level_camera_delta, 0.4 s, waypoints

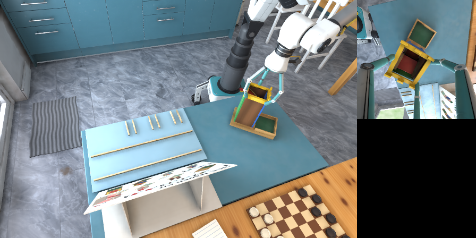R 374 618 635, -8 100 -3, -35 -6 -93, 101, tips 0 -74 202, 40 26 199, -42 26 200. Base. Camera 1572, 6 78 62, 100 -7 0

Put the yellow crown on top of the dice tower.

R499511500503500492486t500530502i494479498m506479498 B500500500
